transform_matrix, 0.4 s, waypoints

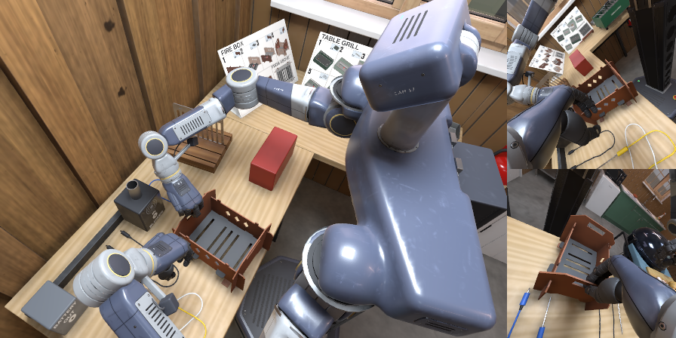R 434 5 998, -1 -2 -100, -86 51 0, 0, tips 16 46 124, 23 51 125, 6 50 125, -10 43 56, -22 42 51. L 386 204 1091, 0 0 -100, 31 95 0, 22, tips 15 -28 124, 24 -66 125, 6 -65 125, -10 -40 66, -22 -39 59. Base. Camera 210 400 1793, 9 -60 -80, -97 -25 8
right matrix: -0.514 -0.858 -0.011 0.434 -0.858 0.514 -0.019 0.005 0.022 0.000 -1.000 0.998; gripper: 0.000; thumb: 0.016 0.046 0.124; index: 0.023 0.051 0.125; middle: 0.006 0.050 0.125; ring: -0.010 0.043 0.056; little: -0.022 0.042 0.051
left matrix: -0.952 0.306 -0.005 0.386 0.306 0.952 -0.002 0.204 0.004 -0.003 -1.000 1.091; gripper: 0.022; thumb: 0.015 -0.028 0.124; index: 0.024 -0.066 0.125; middle: 0.006 -0.065 0.125; ring: -0.010 -0.040 0.066; little: -0.022 -0.039 0.059
base: 0.000 0.000 0.000

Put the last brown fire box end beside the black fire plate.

right matrix: -0.505 -0.863 -0.010 0.434 -0.863 0.505 -0.020 0.005 0.022 -0.001 -1.000 0.998; gripper: 0.021; thumb: 0.015 0.029 0.124; index: 0.025 0.065 0.125; middle: 0.006 0.065 0.125; ring: -0.010 0.039 0.061; little: -0.021 0.039 0.055
left matrix: -0.952 0.306 -0.005 0.387 0.306 0.952 -0.001 0.204 0.004 -0.002 -1.000 1.091; index: 0.024 -0.065 0.125; ring: -0.010 -0.041 0.065; little: -0.021 -0.039 0.059
